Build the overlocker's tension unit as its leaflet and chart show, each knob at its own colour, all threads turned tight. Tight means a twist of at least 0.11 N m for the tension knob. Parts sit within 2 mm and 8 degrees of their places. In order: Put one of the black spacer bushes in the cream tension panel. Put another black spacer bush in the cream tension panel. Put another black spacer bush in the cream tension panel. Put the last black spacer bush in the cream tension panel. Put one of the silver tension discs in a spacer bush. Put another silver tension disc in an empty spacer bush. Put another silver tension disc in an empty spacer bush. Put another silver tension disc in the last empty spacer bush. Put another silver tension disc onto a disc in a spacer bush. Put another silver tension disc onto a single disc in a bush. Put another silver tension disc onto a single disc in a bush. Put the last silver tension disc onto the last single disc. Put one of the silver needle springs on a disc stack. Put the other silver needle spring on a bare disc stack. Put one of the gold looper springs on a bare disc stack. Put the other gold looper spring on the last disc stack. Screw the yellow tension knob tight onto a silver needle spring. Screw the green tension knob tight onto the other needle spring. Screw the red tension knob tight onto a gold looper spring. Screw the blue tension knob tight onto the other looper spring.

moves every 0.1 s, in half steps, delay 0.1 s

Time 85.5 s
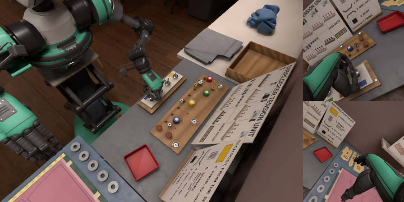C555 R428602296499600500577501436096t515488623i521606624m504606625r487607622l472604602e335595303 L496669374495600493424500565013t517474607i518434608m507456564r490458557l479459552e486641477

L500510500
L500510500
L498510501
L498506501
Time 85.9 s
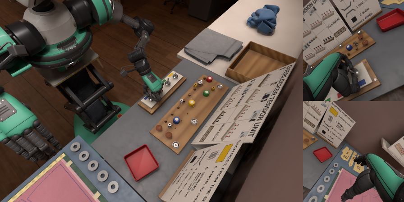C555 R428602296499600500577501436096t515488623i521606624m504606625r487607622l472604602e335595303 L496672374495600493424500565013t517474607i518434608m507456564r490458557l479459552e485642477

L500504500
hold
hold
hold
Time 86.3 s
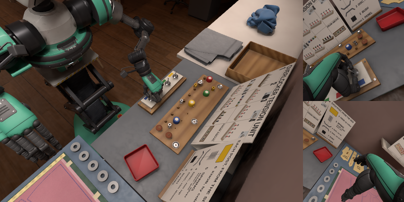C555 R428602296499600500577501436096t515488623i521606624m504606625r487607622l472604602e335595303 L496672374495600493424500565013t517474607i518434608m507456564r490458557l479459552e485642477

Lt500499499i501503499
L500502500t501500500i500501500
L500500500t500501500i500499500
Lt500502500i500498500
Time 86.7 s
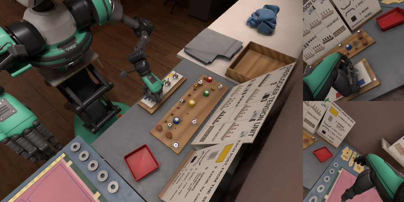C555 R428602296499600500577501436096t515488623i521606624m504606625r487607622l472604602e335595303 L496672374495600493424500565014t518474607i518434608m507456564r490458557l479459552e485642477

L500496500t499503500i499497500
L500490500t499506501i499493500m500501504r500502503l500501502
L498472501t499504500m500500506r500501504
L503456503m500500506l500501505
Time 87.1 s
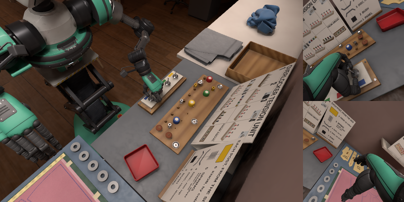C555 R428602296499600500577501436096t515488623i521606624m504606625r487607622l472604602e335595303 L495668374494600493424500565023t516480607i517427608m507457569r490459560l478460554e486641477

L527448513t500500499m500500505r500500502
L553448524502500499500m500500504r500500502l500501504
L574462535504500499500r500500502
L586478543r500500502e512456540
